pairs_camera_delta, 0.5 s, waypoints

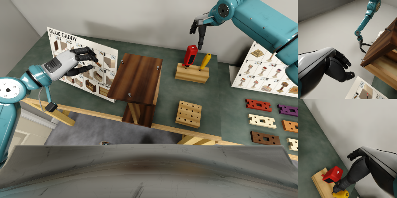R 221 -284 610, 0 47 88, -15 -87 47, 96, tips 15 -10 124, 21 103 125, 4 104 125. L -204 -128 460, 42 -25 87, -62 62 48, 21, tips 15 -29 124, 21 -64 126, 4 -65 125. Base. Head 0 62. Camera 1478, 0 -47 -88

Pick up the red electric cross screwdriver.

R: position x=-1 y=+20 z=+34 grip=-11 thumb thumb_x=+0 thumb_y=+13 thumb_z=+3 index index_x=+0 index_y=-7 index_z=+2 middle middle_x=+0 middle_y=-5 middle_z=+0 | L: position x=+0 y=+0 z=+0 grip=+1 thumb thumb_x=+0 thumb_y=+1 thumb_z=+0 index index_x=+0 index_y=+0 index_z=+0 middle middle_x=+0 middle_y=+0 middle_z=+0 | base forward=+0 left=+0 turn_left=+0.0
